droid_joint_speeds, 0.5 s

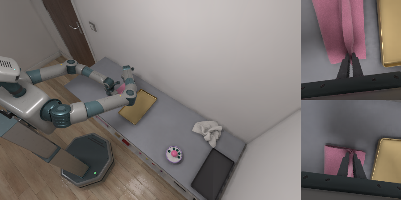R joints 67 31 -80 73 -107 80 53, 703 -223 41, 1 5 -100, -20 -98 -6, 13. L joints 72 -8 -98 78 -107 84 78, 509 -175 44, 1 5 -100, -21 -98 -5, 9. Torso joints 784. Base. Camera -68 -885 1283, 49 27 -83, 47 -88 -1

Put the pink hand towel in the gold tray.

[0.05, -0.03, -0.08, -0.01, -0.08, 0.12, 0.06, 0.56, -0.05, 0.05, 0.06, 0.04, -0.02, -0.14, -0.02, 0.57, 0.000, 0.000, 0.000, 0.000]
